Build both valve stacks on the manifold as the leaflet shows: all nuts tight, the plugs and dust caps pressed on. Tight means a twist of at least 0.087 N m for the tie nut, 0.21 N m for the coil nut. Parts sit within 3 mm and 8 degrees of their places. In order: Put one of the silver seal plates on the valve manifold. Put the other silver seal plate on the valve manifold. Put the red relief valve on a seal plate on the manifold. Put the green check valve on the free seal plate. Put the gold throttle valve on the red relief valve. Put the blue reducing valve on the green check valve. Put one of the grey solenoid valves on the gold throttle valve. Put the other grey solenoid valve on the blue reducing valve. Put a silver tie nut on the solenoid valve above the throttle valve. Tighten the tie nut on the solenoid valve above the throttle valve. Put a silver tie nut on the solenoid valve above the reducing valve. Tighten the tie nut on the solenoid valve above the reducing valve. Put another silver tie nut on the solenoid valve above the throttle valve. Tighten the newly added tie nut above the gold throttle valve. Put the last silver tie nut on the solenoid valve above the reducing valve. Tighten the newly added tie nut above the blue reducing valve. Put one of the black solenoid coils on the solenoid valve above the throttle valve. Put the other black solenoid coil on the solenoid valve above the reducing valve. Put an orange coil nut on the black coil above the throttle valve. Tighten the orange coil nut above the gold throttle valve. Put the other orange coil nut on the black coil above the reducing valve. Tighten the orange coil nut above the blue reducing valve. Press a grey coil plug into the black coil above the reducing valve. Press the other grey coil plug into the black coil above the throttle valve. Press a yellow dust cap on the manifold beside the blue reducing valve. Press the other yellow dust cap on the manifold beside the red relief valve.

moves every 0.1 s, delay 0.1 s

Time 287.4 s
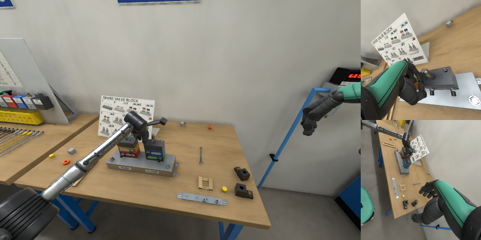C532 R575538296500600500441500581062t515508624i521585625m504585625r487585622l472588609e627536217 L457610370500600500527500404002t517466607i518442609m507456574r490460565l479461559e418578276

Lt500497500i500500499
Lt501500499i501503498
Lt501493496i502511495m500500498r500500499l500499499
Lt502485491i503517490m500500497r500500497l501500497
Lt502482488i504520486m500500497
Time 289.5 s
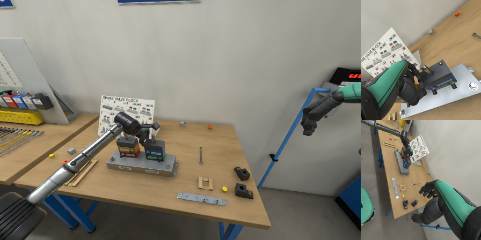C532 R575538296500600500441500581062t515508624i521585625m504585625r487585622l472588609e627536217 L456610371499600501488501401000t519463606i518443609m507455562r490458556l478458551e412577273

L502501498500510500500
hold
hold
L500499499500500500500
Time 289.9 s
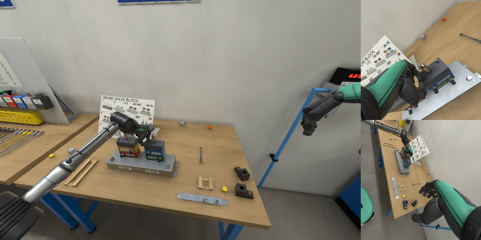C532 R575538296500600500441500581062t515508624i521585625m504585625r487585622l472588609e627536217 L456610371499600501477500403000t519463606i518443609m507455562r490458556l478458551e412576273

hold
hold
hold
L500499499500500500500
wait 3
Lt500482488i505521484r500499500
Lt500490494i503513492
Lt500499500i500502500r500501500
Lt500501500i500499500r500501500
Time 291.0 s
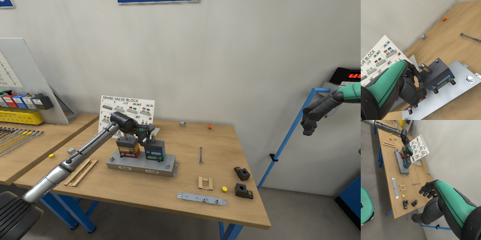C532 R575538296500600500441500580062t515508624i521585625m504585625r487585622l472588609e627536217 L456610371499600501477500403000t519464606i518443609m507455562r490457556l478458551e412576273

Lt500502500i500498500
Lt500503500i500498499
L500500500t500503500i500498500
Lt499508501i499492499m500501504r500501502l500501501
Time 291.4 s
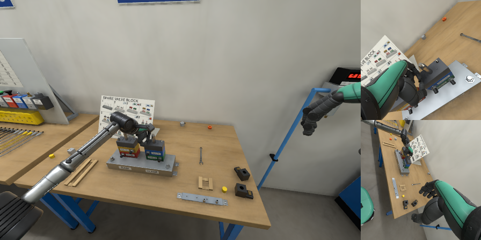C532 R575538296500600500441500580062t515508624i521585625m504585625r487585622l472588609e627536217 L456610371499600501477500403004t519466606i518440609m507455562r490458556l478458551e412576273

Lt499506501m500501506r500501506l501502505
Lt498504500i499495499r500501506l500502504
Lm500500506l501502504
Lm500500505r500500502l501502503
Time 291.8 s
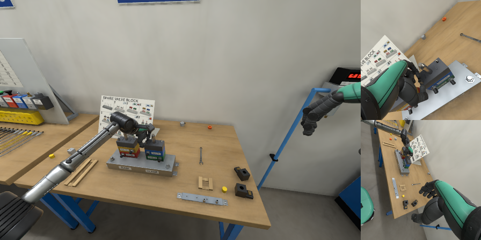C532 R575538296500600500441500581062t515508624i521585625m504585625r487585622l472588609e627536217 L456610371499600501477500403013t518472607i517433608m507456568r490459562l478460555e412576273

Li500501500m500501505r500500502l501501503
Lr500500502
Lr500500502
Lr500500502l500500501
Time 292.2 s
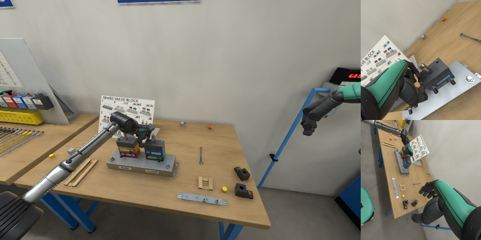C532 R575538296500600500441500581062t515508624i521585625m504585625r487585622l472588609e627536217 L456610371499600501477500403012t517472606i517434608m507457574r490459565l479462558e412576273

L500500499500498500500
L501502498499493499500l500500501
L501502498499488499500l500499501
L501502498500485499500
L500500499500486500500
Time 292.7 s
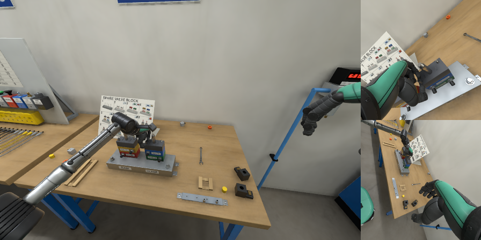C532 R575538296500600500441500581062t515508624i521585625m504585625r487585622l472588609e627536217 L457611370500600500489500401012t517472606i517434608m507457574r490459566l479461559e413578273

L500500499500489500500
L500500500500493500500
hold
hold
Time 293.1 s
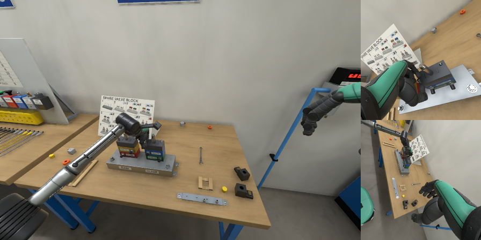C532 R575538296500600500441500581062t515508624i521585625m504585625r487585622l472588609e627536217 L457611370501600500503500400012t517472606i517434608m507457574r490459566l479461560e414578273

hold
Lt501495500i501505500
hold
Lt500496500i500505500
Lt500498500i501505500
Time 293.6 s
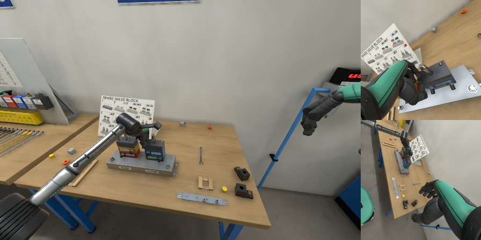C532 R575538296500600500441500581062t515508624i521585625m504585625r487585622l472588609e627536217 L457611370501600500503500400005t518468607i518439608m507457574r490459566l479461560e414578273

Li500501500
Lt500498500
Lt500497500
Lt500496500
hold
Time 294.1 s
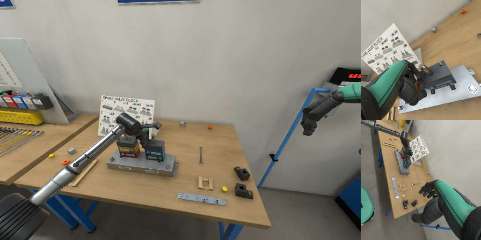C532 R575538296500600500441500581062t515508624i521585625m504585625r487585622l472588609e627536217 L457611370501600500503500400002t518465607i518439608m507457574r490459566l479461560e414578273

hold
Lt500498500
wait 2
Lt500500498i501504498
Lt501492494i502511494m500500498r500500498l500500498
Lt502485489i504517489m500500497r500500497
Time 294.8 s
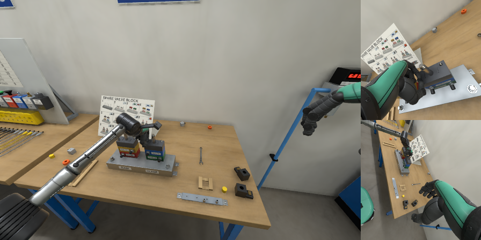C532 R575538296500600500441500581062t515508624i521585625m504585625r487585622l472588609e627536217 L457611370501600500503500400000t518462605i518440608m507457573r490459565l479461559e414578273

Lt502483489i504519488m500500497l501500497
Lm500500497r500500497
Lm500500497r500500497l501499498
Lm500500497l500500498
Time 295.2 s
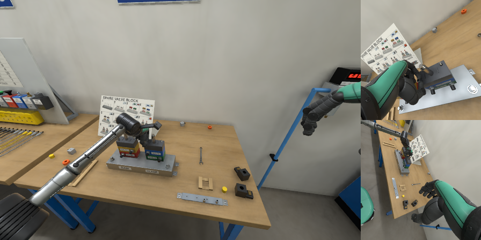C532 R575538296500600500441500581062t515508624i521585625m504585625r487585622l472588609e627536217 L457611370501600500503500400000t518461605i518440608m507457569r490459562l479460556e414578273

Li504519487m500500497r500500497l500500498
hold
Lm500500497r500499497l500499498
L500499500500503500500
L500497500499510501500
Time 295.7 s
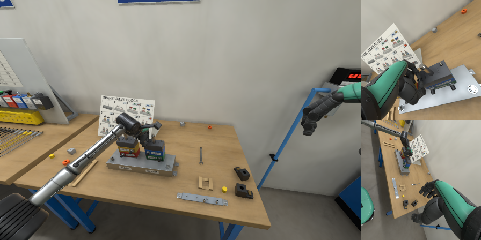C532 R575538296500600500441500581062t515508624i521585625m504585625r487585622l472588609e627536217 L457611370501600500502500400000t518461605i519440608m507457566r491459558l479460553e414578273

L500497501500515501500m500499498r499499498l500499498
L500497501500517500500
L500497501500518500500
L500497501500519500500
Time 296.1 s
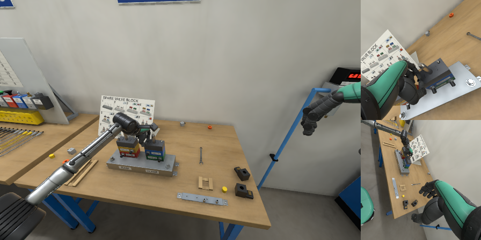C532 R575538296500600500441500581062t515508624i521585625m504585625r487585622l472588609e627536217 L457611370500600499481499402000t519462606i519441608m507456563r490458556l478459551e413577273

L501497500501519500500
L501497500501518499500
L501497500500515499500
hold
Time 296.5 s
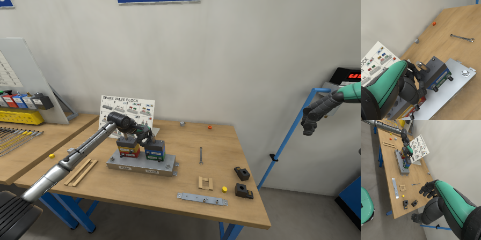C532 R575538296500600500441500581062t515508624i521585625m504585625r487585622l472588609e627536217 L457611370500600500457500410000t520462606i518441608m507456563r490458556l478459551e412575274

hold
hold
L500499499
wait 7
Lt499487491i503515490r500499500
Lt499495497i501506497
Lt500501500i500499500r500501500
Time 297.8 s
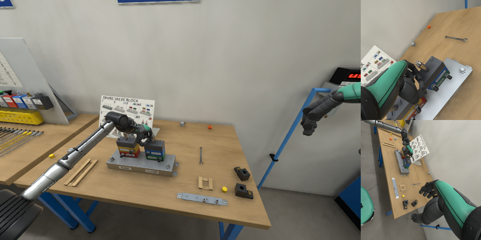C532 R575538296500600500441500581062t515508624i521585625m504585625r487585622l472588609e627536217 L456611370500600499453499412000t520462606i518441608m507456563r490457556l478459551e412575274

Lt500502500r500501500
Lt500503500i500498500
Lt500503500i500498500
Lt500506501i500494499m500500502r500500501l500501501
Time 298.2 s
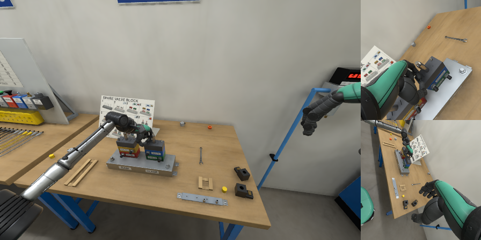C532 R575538296500600500441500581062t515508624i521585625m504585625r487585622l472588609e627536217 L456610370500600499453499412002t520464606i518439608m507456563r490458556l478459551e412575274

Lt498507500i499494499m500501506r500502503l501502503
Li499497499m500502507r500501506l501502505
Lt498503500m500501507r500501504
L500500500m499500505r500500503
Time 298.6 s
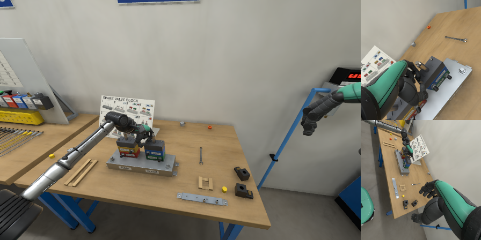C532 R575538296500600500441500581062t515508624i521585625m504585625r487585622l472588609e627536217 L456610370500600499453499412011t519471606i517434607m507457569r490460560l479461555e412575274

Lt499501500r500500502l500500502
Lm500499502r500500502
Lr500500502l500500502
Lr500500502l500500502
L500500500500499500500r500500502
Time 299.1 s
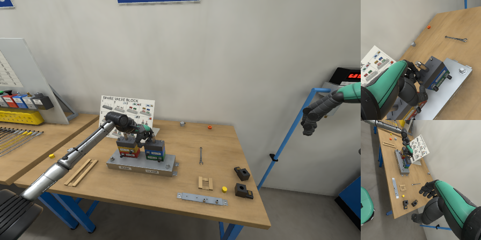C532 R575538296500600500441500581062t515508624i521585625m504585625r487585622l472588609e627536217 L456611370500600499453499412012t518472606i517434607m507456574r490460564l478461558e412575274

L500499500500495500500r500500502
L501498500500490500500
L501498500500484500500
L501499500500480500500
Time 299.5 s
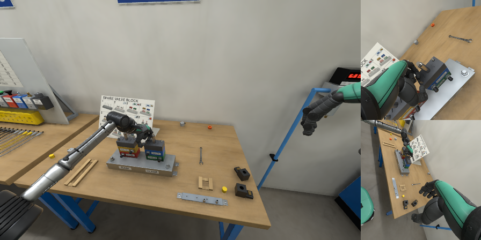C532 R575538296500600500441500581062t515508624i521585625m504585625r487585622l472588609e627536217 L457610371500600500466500406012t518472606i517434607m507456574r490460566l478461559e412576274

L500500500500480501500
L500500500501482501500
L500499500501487500500
L500499500500492500500t500497500i500502501
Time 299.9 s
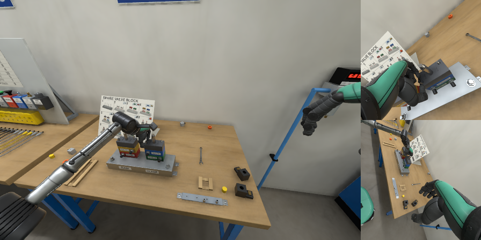C532 R575538296500600500441500581062t515508624i521585625m504585625r487585622l472588609e627536217 L457610371500600500490500400012t518472606i517434607m507456574r490460566l478461559e413578273

Lt500495500i501504501
Li501505500
L500500500i501506500
Li500505500
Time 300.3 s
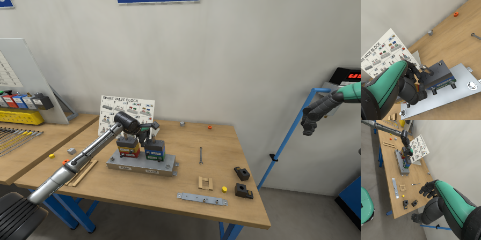C532 R575538296500600500441500580062t515508624i521585625m504585625r487585622l472588609e627536217 L457610371500600500493500400005t518467607i518439608m507456574r490460566l478461559e414578274

Lt500499500i500505500
Lt500498500i500505500
Lt500497500i500501500
Lt500496500i500500499
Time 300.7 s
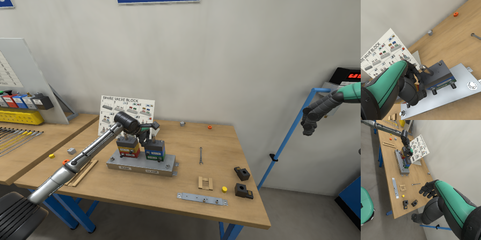C532 R575538296500600500441500581062t515508624i521585625m504585625r487585622l472588609e627536217 L457610371500600500493500400001t518465607i518443609m507456574r490460566l478461559e414577274

Lt500498498i501505497
Lt501491494i502512493m500500498r500500498l501500498
Lt502484489i504519488m500500497r500500497
Lt503482488i505520486m500500497l501499497
Li505520486m500500497r500500497
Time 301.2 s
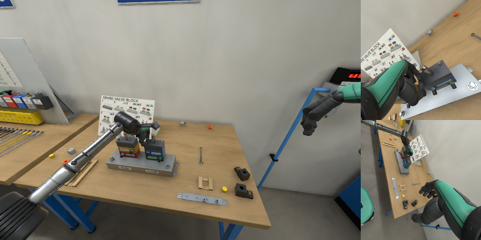C532 R575538296500600500441500581062t515508624i521585625m504585625r487585622l472588609e627536217 L457610371500600500493500400000t518464606i518444608m507456571r490460563l479461557e414578274

Lt503481488m500500497r500500497l501500498
Lm500500497l500500498
Lm500500497r500500497l500500498
hold
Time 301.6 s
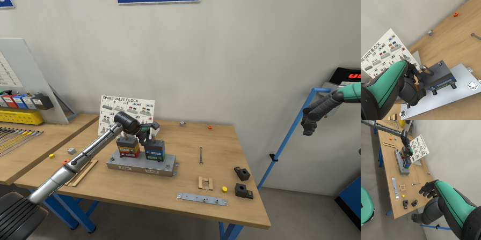C532 R575538296500600500441500581062t515508624i521585625m504585625r487585622l472588609e627536217 L457610371500600500493500400000t518464606i518443608m507456567r490460560l479460554e414578274

Lm500500497r500499497l500499498
L500500499500501500500
L500501498499506500500m500500497l500499498
L500501498499513500500m500499498r500499498
L500501498499517500500
